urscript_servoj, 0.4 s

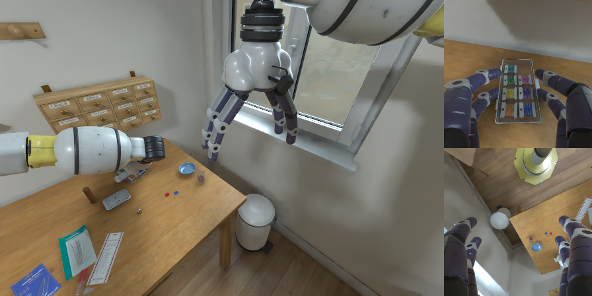R joints 122 32 -89 105 -59 99 156, 549 -158 380, 0 0 -100, -17 99 0, 202, tips 29 -117 235, 29 116 235, -29 116 235, -29 -116 235. L joints 97 23 -115 89 -130 91 30, 911 351 46, 53 58 -62, 74 -67 0, 83, tips 29 54 235, 29 -54 234, -29 -62 235, -29 62 236. Torso joints 506. Camera 159 -14 647, 80 -13 -59, -17 -99 0
servoj([2.1303, 0.5654, -1.5594, 1.8370, -1.0323, 1.7358, 2.7190]) # right
rq_move(0) # right
set_thumb([0.029, -0.117, 0.235]) # right
set_index([0.029, 0.116, 0.235]) # right
set_middle([-0.029, 0.116, 0.235]) # right
set_ring([-0.029, -0.116, 0.235]) # right
servoj([1.6984, 0.4101, -2.0091, 1.5586, -2.2726, 1.5967, 0.5222]) # left
rq_move(150) # left
set_thumb([0.029, 0.054, 0.235]) # left
set_index([0.029, -0.054, 0.234]) # left
set_middle([-0.029, -0.062, 0.235]) # left
set_ring([-0.029, 0.062, 0.236]) # left
set_torso([0.506])

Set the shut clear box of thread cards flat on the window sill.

servoj([2.1313, 0.5652, -1.5588, 1.8360, -1.0313, 1.7369, 2.7189]) # right
servoj([1.7604, 0.4538, -2.0182, 1.7514, -2.2867, 1.6057, 0.5331]) # left
rq_move(149) # left
set_index([0.029, -0.055, 0.234]) # left
set_middle([-0.029, -0.035, 0.231]) # left
set_ring([-0.029, 0.035, 0.231]) # left
set_torso([0.505])
